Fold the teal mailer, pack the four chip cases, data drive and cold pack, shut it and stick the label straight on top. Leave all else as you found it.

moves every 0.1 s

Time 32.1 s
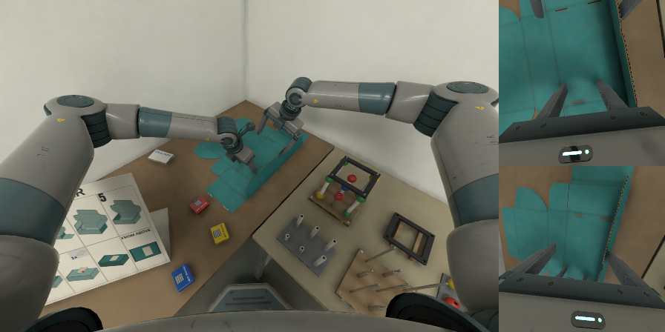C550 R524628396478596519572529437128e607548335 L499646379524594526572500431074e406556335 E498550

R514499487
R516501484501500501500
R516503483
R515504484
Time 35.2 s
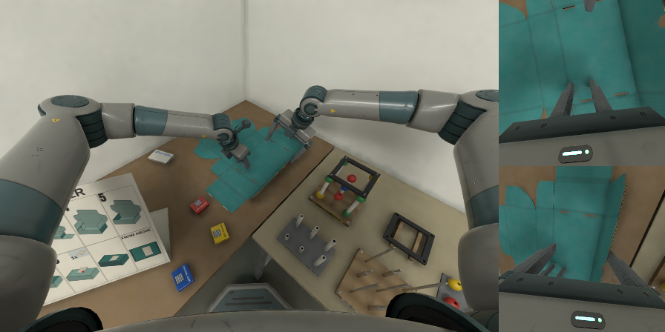C550 R532629388477595520572531437128e617549329 L494646383524594525571501430040e404556335 E498550

R479497520496500496500
R478502521495500494500
R478505520495500493500
R480509519495500493500
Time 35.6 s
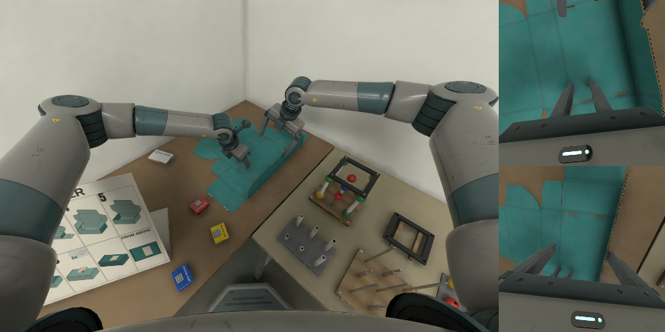C550 R525629395483597514573522436128e605548337 L494646383524594525572501430040e404556335 E498550

R481512518495500494500
R483515516495500494500
R485516514496500494500
R490513509
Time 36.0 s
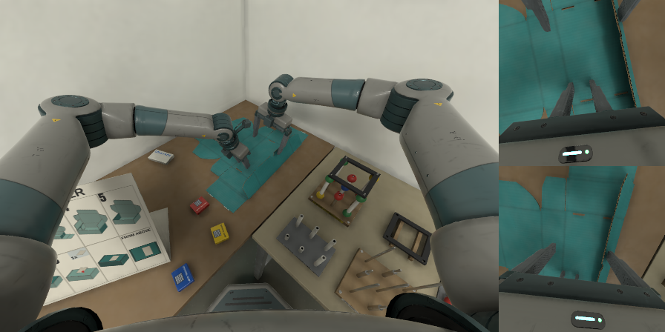C550 R519633400490599507575512435128e590550342 L494646383524594525572501430040e404556335 E498550

R495507504499500498500
hold
hold
hold
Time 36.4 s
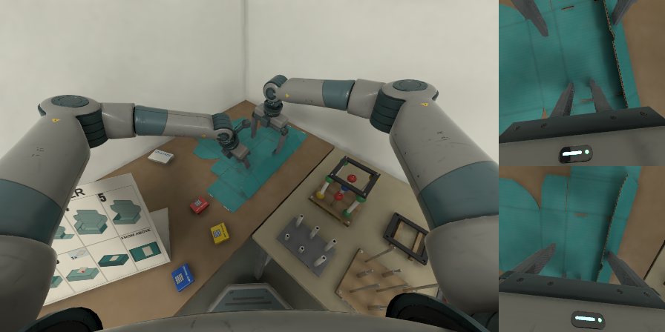C550 R518635401493600506575509434128e586551343 L494646383524594525572501430040e404556335 E498550

R495508504501499500500
R491515508500498499500
R489521510499498499500
R489524510499499499500
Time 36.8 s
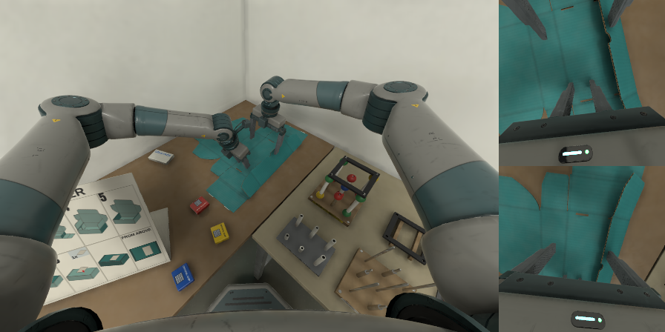C550 R516636403494600504576507435128e581552344 L494646383524594525572501430039e404556335 E498550

R492522508 L500508498
R494519506
hold
R496512504
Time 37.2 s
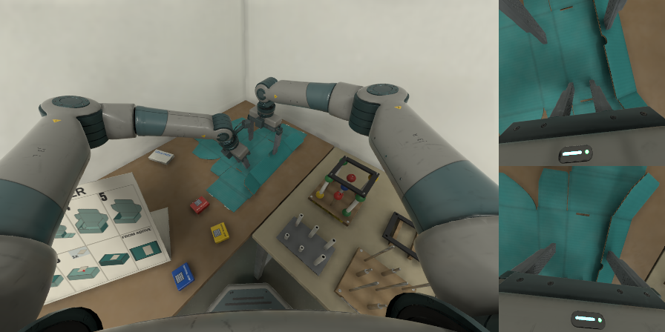C550 R515639404499600500576501435128e575554346 L494647384524594526572501430039e404556336 E498550

R499502501
R502491498
R508483492
R513477486
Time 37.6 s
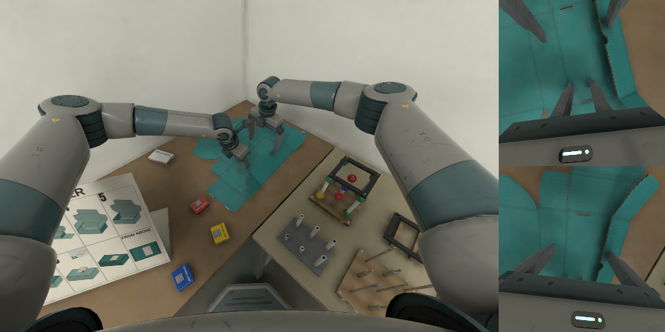C550 R516638403497600502576503435128e579552344 L494646383524594525572500430039e404555335 E498550

R519478480
R523482476e538485491 Le502506500
R525489474
R526495474
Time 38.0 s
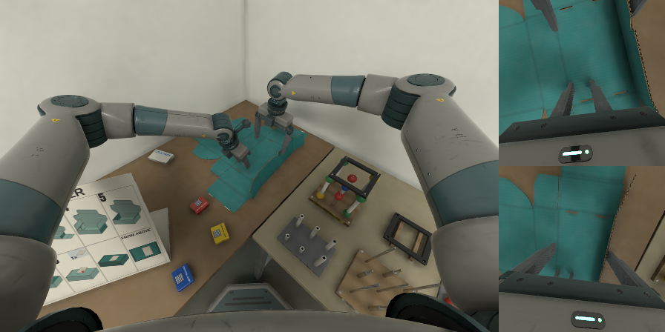C550 R522631397495600504576507436128e593547341 L494646382524594525572501430039e404556335 E498550

R524502476
R522505479
R514505486
R508503492
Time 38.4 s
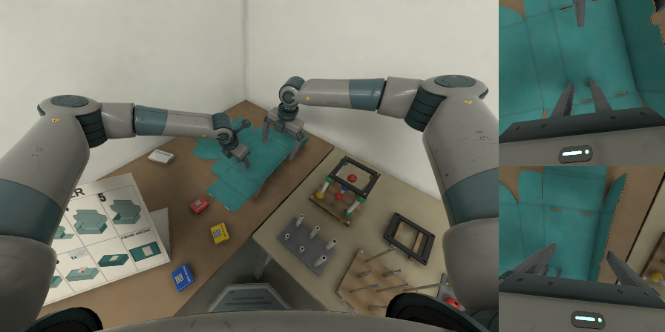C550 R531631389494600505576507435128e602546337 L494646383524594525572501430039e404555335 E498550

R502501497
hold
hold
L497494498500500500489
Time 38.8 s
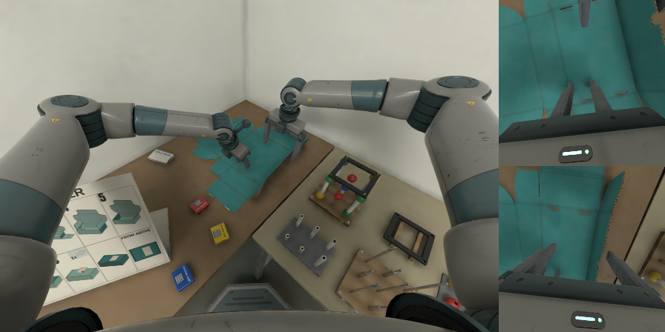C550 R531632388494600504576507435128e603546337 L494646382524594525572501430039e404555335 E498550

L492479498500500500461
L481460501
L473448503
L476460501
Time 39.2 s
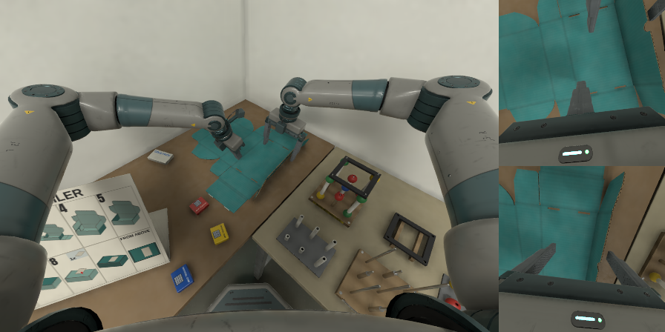C550 R531632387494600504576507435128e603546336 L488634383524594525572501430000e398549332 E498550

L486478499
hold
L500499500
hold
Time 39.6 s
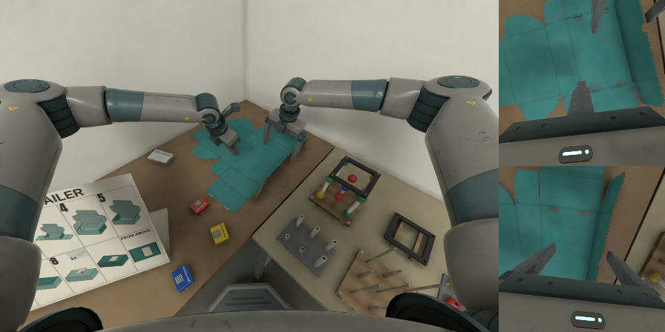C550 R531632387494600504576507435128e603546336 L486631383524594525572500430000e395546331 E498550

hold
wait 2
L500500498
hold
hold
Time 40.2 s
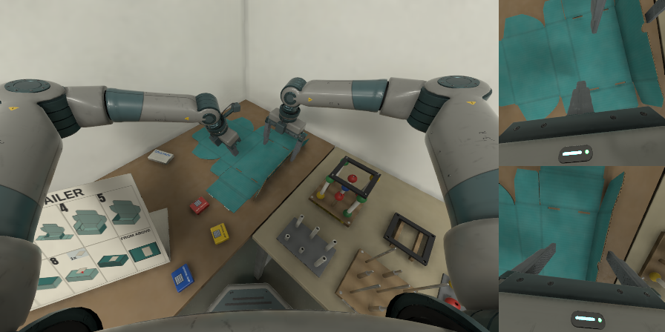C550 R531632387494600504576507435128e603546336 L486631383524594525572501430000e395546331 E498550

hold
L499499499
L496498501501500500500e500497500
L488497506504499499500e493492496
L477494512507497498500e484484492
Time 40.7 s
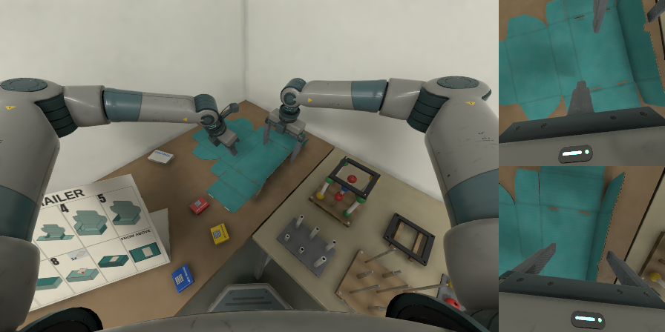C550 R531632387494600504576507435128e603546336 L484631384524593527572502431000e394545331 E498550

L464491515511495496500e473477485
L453487515513495494500e466470479
L448485510514496492500e459467472
L447483503512497491500e457467468
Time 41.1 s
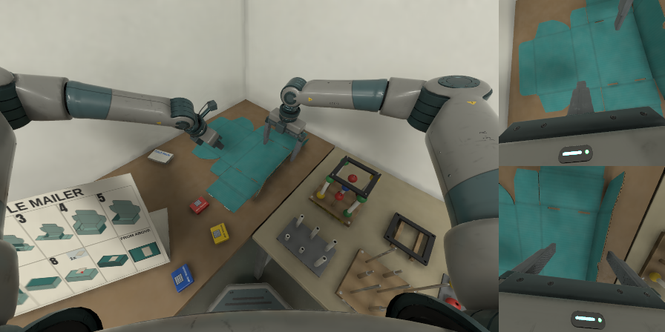C550 R531632387494600504576507435128e603546336 L469626389528586542576507435000e383535324 E498550

L451484493510498490500e459470466
L459486485507499489500e463475466
L469489481504500490500e470480470
L479492482502501492500e479486478
